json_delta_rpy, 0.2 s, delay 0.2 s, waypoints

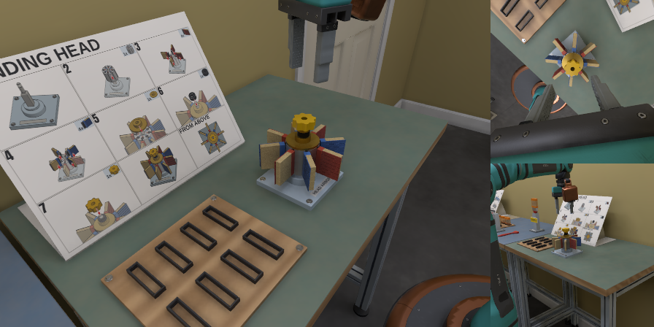R 402 346 226, 0 0 -100, 100 -3 0, 60. Camera -6 640 408, 74 -33 -59, -43 -90 -4

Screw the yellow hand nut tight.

{"done": true}
